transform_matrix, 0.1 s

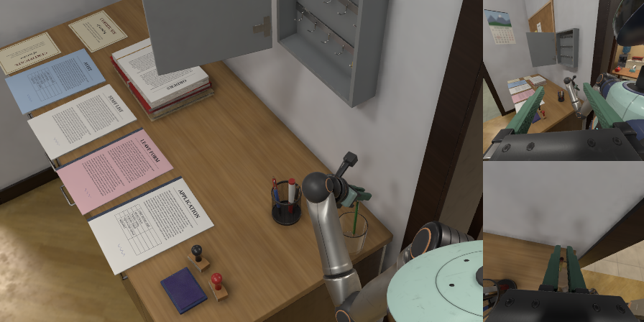R 201 -530 976, -45 -55 -70, -78 62 1, 12. L 270 111 1347, 12 -99 -7, -99 -13 5, 80. Camera 221 444 2206, 18 -63 -75, -97 -22 -6
right matrix: -0.428 -0.783 -0.451 0.201 -0.554 0.622 -0.553 -0.530 0.714 0.013 -0.700 0.976; gripper: 0.012
left matrix: 0.061 -0.991 0.123 0.270 -0.063 -0.127 -0.990 0.111 0.996 0.053 -0.070 1.347; gripper: 0.080

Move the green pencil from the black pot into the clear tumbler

right matrix: -0.428 -0.783 -0.451 0.201 -0.554 0.622 -0.553 -0.530 0.714 0.014 -0.700 0.976; gripper: 0.022
